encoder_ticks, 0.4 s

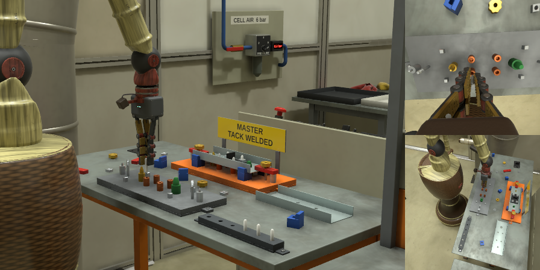R joints -7 2 40 114 -1 23 -5, 421 50 94, 0 -1 -100, 23 -97 1, 7. Torso joints 289. Base. Camera -263 -1592 530, 45 87 -20, 89 -46 0
1964,2070,2507,3350,2035,2312,1995,7,289,0,0,2048

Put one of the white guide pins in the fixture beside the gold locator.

1964,2079,2510,3348,2052,2300,1979,4,288,0,0,2048
